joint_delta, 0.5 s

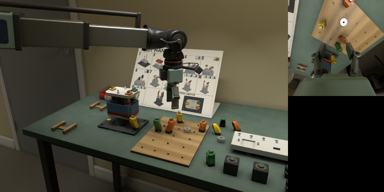R joints 44 84 156 163 1 -84 8, 604 -540 121, 1 1 -100, -79 -61 -1, 61. Torso joints 706. Base. Camera -176 -850 456, 82 45 -35, 47 -88 -2

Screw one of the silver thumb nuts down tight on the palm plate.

R522462528528495537385480 B500500500
